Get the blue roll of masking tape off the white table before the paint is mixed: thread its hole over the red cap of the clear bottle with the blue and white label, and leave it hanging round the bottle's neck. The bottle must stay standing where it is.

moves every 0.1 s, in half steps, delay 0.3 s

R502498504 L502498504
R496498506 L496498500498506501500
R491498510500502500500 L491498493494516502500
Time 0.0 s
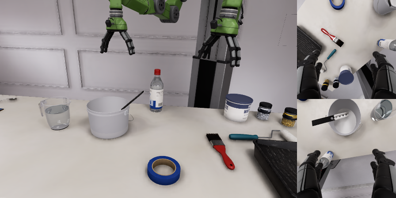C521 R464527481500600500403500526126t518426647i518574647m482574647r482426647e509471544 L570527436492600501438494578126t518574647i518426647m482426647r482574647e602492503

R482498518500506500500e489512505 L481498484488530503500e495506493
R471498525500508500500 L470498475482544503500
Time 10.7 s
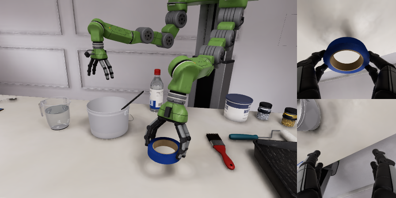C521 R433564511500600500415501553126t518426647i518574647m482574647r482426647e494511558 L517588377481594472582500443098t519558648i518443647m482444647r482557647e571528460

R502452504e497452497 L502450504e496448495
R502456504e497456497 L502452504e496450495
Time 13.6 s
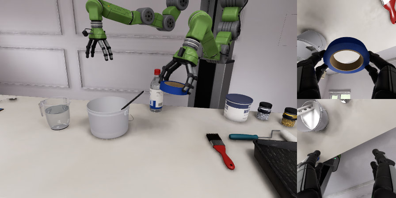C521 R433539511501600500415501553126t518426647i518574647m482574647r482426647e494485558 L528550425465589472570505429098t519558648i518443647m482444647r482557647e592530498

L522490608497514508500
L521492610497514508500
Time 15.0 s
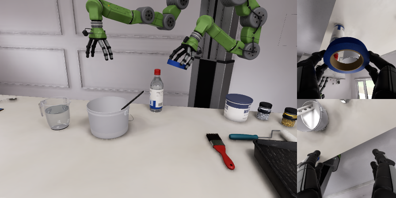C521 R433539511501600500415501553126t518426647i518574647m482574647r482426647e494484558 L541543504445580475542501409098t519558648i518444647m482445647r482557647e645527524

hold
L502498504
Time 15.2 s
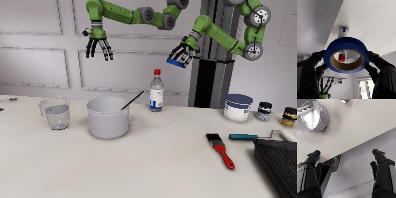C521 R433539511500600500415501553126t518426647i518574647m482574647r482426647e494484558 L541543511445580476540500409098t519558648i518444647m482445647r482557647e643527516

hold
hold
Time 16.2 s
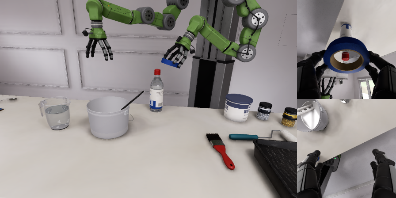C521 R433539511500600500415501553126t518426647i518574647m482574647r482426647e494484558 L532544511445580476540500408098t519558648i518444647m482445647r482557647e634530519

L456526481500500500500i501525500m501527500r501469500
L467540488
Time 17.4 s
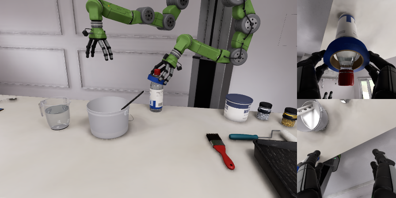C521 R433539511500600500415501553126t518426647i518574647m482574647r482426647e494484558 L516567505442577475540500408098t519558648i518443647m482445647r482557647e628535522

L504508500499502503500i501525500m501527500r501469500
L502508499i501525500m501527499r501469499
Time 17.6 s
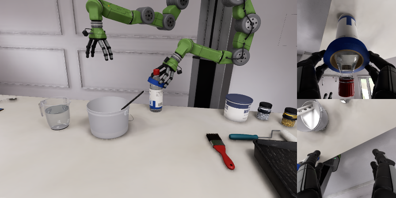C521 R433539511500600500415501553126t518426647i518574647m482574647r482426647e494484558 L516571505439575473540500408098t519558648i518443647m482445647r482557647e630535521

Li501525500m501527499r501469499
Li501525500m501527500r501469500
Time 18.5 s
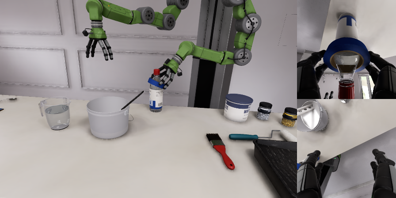C521 R433539511500600499415501553126t518426647i518574647m482574647r482426647e494484558 L516572505437573473539500408102t518560647i518442647m482443647r482559647e632535521

Lt500509499i500490500m500490500r500510500
Lt500507500r500508500
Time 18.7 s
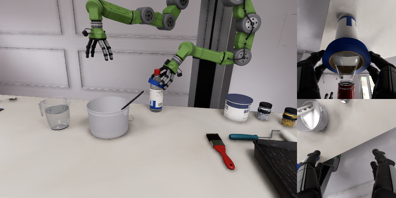C521 R433539511500600500415501553126t518426647i518574647m482574647r482426647e494484558 L516573505437573473539500408104t518561647i518440647m482442647r482559647e632535521

Lt500503500i500495500
hold
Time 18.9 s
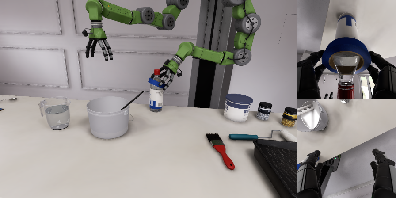C521 R433539511501600500415501553126t518426647i518574647m482574647r482426647e494484558 L516573505437573473539500408109t518564647i518438647m482440647r482561647e632535521

hold
L503498501t500501499i500499500m500499499r500501499
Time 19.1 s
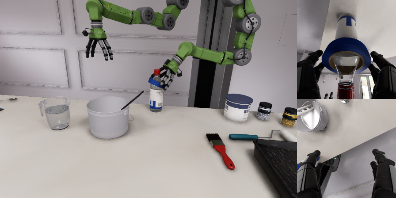C521 R433539511500600500415501553126t518426647i518574647m482574647r482426647e494484558 L516573505437573473539500408123t518569647i518431647m482432647r482568647e632535521

L510490504t500505499i500495500m500494499r500506499
L522478511500498500500
L540460518m500496500r500504500
L556444525501500497500
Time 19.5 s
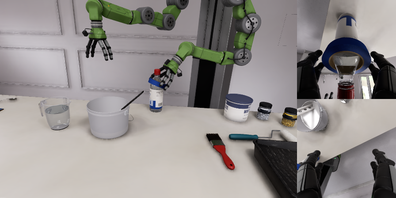C521 R433539511500600500415501553126t518426647i518574647m482574647r482426647e494484558 L516573505437573473539500408122t518569647i518431647m482432647r482568647e632535521

L566436529503500492500
L569434530506500489500
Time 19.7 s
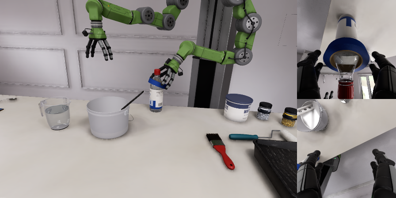C521 R433539511501600500415501553126t518426647i518574647m482574647r482426647e494484558 L518571506437573473540500408126t518573646i518426646m482427646r482573646e634534521

L569436532507500486500
L567440533508500484500
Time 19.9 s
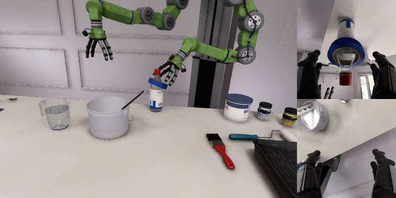C521 R433539511501600500415501553126t518426647i518574647m482574647r482426647e494484558 L523565508438573473540500408126t518574646i518426647m482426646r482574646e639532519

L556454527507500484500
L540468518504498488500
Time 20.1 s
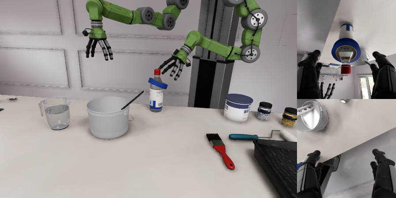C521 R433539511500600500415501553126t518426647i518574647m482574647r482426647e494484558 L531558511440576474540500408126t518574646i518426647m482426646r482574647e642530517

L522482512
L509492507501500497500
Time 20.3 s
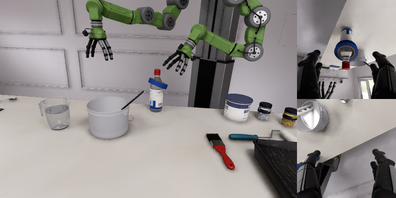C521 R433539511500600500415501553126t518426647i518574647m482574647r482426647e494484558 L538552514444580476540500408126t518574646i518426647m482426647r482574647e644527514

hold
hold
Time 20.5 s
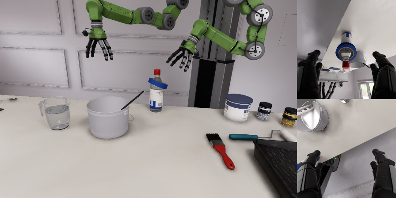C521 R433539511500600500415501553126t518426647i518574647m482574647r482426647e494484558 L543549516448582477540500408126t518574646i518426647m482426647r482574647e644525512

hold
hold
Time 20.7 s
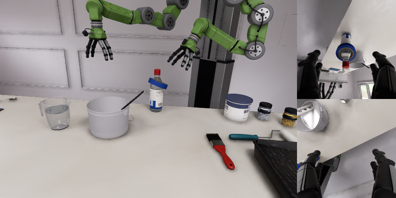C521 R433539511500600500415501553126t518426647i518574647m482574647r482426647e494484558 L544548517449583477540500408126t518574646i518426647m482426647r482574647e644525512

hold
L503500501
hold
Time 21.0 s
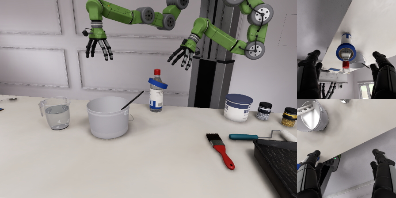C521 R433539511500600500415501553126t518426647i518574647m482574647r482426647e494484558 L544548517449583478540500408126t518574646i518426647m482426647r482574647e644525512

hold
hold
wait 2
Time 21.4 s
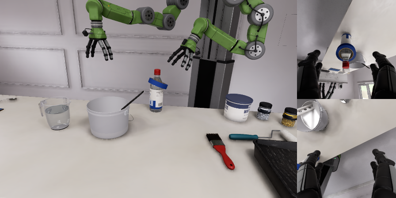C521 R433539511500600500415501553126t518426647i518574647m482574647r482426647e494484558 L544548517449583478540500408126t518574646i518426647m482426647r482574647e644525512

hold
hold
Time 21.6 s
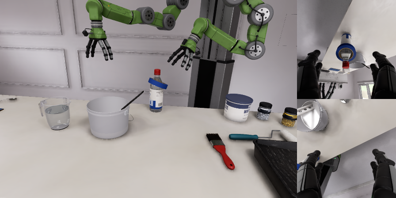C521 R433539511500600500415501553126t518426647i518574647m482574647r482426647e494484558 L544548517449583478540500408126t518574646i518426647m482426647r482574647e644525512

hold
hold
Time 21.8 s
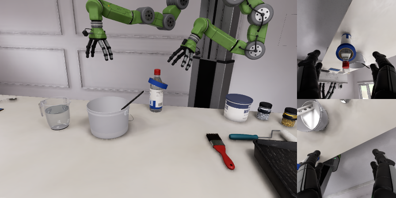C521 R433539511500600500415501553126t518426647i518574647m482574647r482426647e494484558 L544548517449583478540500408126t518574646i518426647m482426647r482574647e644525512

hold
hold
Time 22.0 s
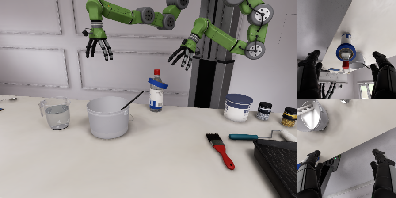C521 R433539511500600500415501553126t518426647i518574647m482574647r482426647e494484558 L544548517449583478540500408126t518574646i518426647m482426647r482574647e644525512

done
